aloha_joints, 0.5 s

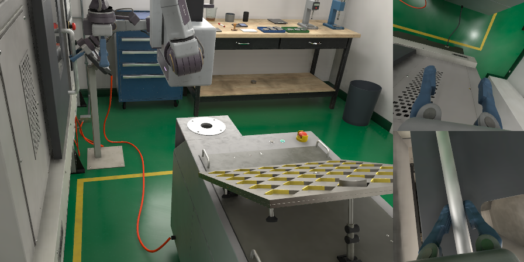R joints 149 102 28 92 35 -7 -110, 436 -485 1166, 79 18 -58, -24 97 -2, 15. L joints 168 -7 -55 96 -65 -74 9, 298 365 1434, 0 0 -100, 0 100 0, 72. Torso joints 705. Base. Camera 306 1335 1738, -24 -85 -47, -97 24 6
[2.928, -0.130, -0.965, 1.674, -1.126, -1.295, 0.163, 1.00, 2.595, 1.788, 0.490, 1.613, 0.612, -0.128, -1.922, 0.21, 0.705, 0.000, 0.000, 0.000]

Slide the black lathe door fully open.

[2.927, -0.122, -0.962, 1.663, -1.125, -1.298, 0.165, 1.00, 2.555, 1.521, 0.213, 2.091, 0.247, 0.291, -1.548, 0.00, 0.705, 0.000, 0.001, 0.000]
